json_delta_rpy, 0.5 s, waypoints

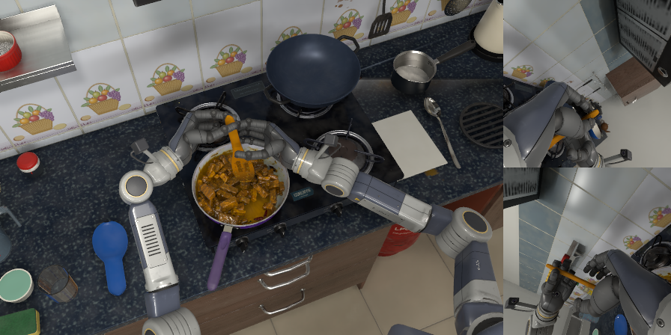R 668 49 417, 15 97 16, 99 -15 -4, 52, tips 15 13 124, 21 80 126, 4 81 125, -12 81 121, -28 83 109. L 676 57 479, -25 -96 9, -97 25 0, 0, tips 15 -38 124, 23 -53 126, 5 -53 125, -10 -43 56, -22 -42 51. Base. Camera 42 237 1351, 50 -17 -85, -36 -93 -2

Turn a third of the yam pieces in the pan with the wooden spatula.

{"right": {"position": {"x": 0.0, "y": -3.3, "z": 1.9}, "rotation": {"roll": -7.2, "pitch": -0.2, "yaw": -6.0}, "thumb": {"thumb_x": 0.0, "thumb_y": -0.2, "thumb_z": 0.0}, "ring": {"ring_x": 0.0, "ring_y": 0.2, "ring_z": 0.0}, "little": {"little_x": -0.1, "little_y": 0.0, "little_z": 0.0}}, "left": {"position": {"x": 0.1, "y": 0.9, "z": 0.0}, "rotation": {"roll": -0.1, "pitch": 0.0, "yaw": 0.0}, "thumb": {"thumb_x": 3.4, "thumb_y": -21.5, "thumb_z": -8.8}, "index": {"index_x": -2.4, "index_y": 12.8, "index_z": -5.3}, "middle": {"middle_x": -0.2, "middle_y": 8.0, "middle_z": -4.9}, "ring": {"ring_x": -0.1, "ring_y": -0.2, "ring_z": -0.1}, "little": {"little_x": 0.3, "little_y": 0.0, "little_z": -0.1}}}
